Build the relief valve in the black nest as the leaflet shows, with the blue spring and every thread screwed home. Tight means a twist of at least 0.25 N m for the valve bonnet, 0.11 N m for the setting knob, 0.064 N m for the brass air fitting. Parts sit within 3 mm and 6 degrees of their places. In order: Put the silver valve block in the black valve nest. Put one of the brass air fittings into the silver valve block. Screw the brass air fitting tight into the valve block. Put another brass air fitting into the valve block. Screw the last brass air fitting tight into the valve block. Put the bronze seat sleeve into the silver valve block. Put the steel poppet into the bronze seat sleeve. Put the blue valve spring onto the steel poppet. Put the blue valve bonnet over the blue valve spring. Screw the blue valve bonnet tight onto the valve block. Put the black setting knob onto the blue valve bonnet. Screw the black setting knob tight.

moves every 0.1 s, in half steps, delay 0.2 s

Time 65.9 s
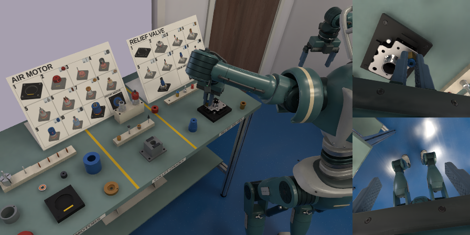C544 R655673513500600500599500511110e728636520 L547721498499600500417499556014e526628437

L500500500500576500500
L500500498500550498500
hold
L500500500500504500500
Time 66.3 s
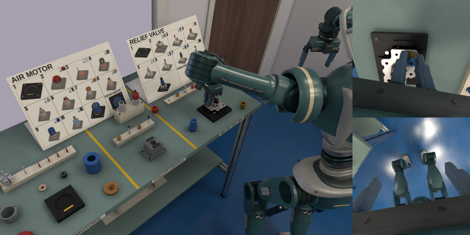C544 R655673513500600500599500511110e728636520 L547721498499600501455499589015e525629436

L500500500500500500505
L500500500500500500515
L500500500500500500508
hold
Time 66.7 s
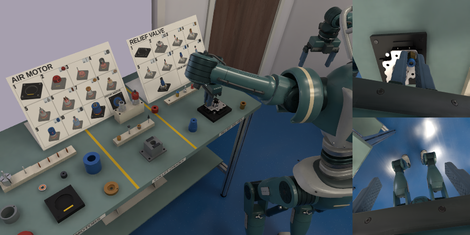C544 R655673513500600500599500511110e728636520 L547721498500600501456499590024e525629435

hold
hold
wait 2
L500490500
L500480498
